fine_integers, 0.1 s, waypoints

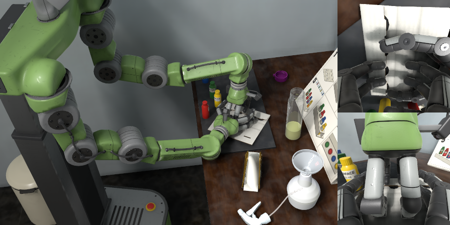R 544 263 38, 33 93 -15, 94 -33 0, 100, tips 18 -58 146, 18 58 146, -18 58 146, -18 -59 146. L 543 259 12, -2 -6 -100, -33 -94 6, 36, tips 18 29 131, 18 -23 127, -18 -23 127, -18 29 131. Base. Camera 675 -1068 1358, -21 68 -70, 98 19 -11
54400,26308,3762,-15814,-11255,-13584,9964,1842,-5755,14617,1842,5809,14639,-1842,5806,14648,-1842,-5898,14628,54263,25945,1250,30364,-5170,-101,3599,1843,2891,13077,1842,-2308,12712,-1842,-2270,12704,-1842,2886,13079,0,0,0

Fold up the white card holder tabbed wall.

54064,26133,1890,-16052,-11347,-13540,10054,1842,-5764,14616,1842,5787,14626,-1842,5895,14647,-1842,-5436,14814,54275,25835,636,30266,-5154,-229,3794,1843,2899,13075,1842,-2513,13006,-1842,-2480,13006,-1842,2898,13075,18,-45,-3
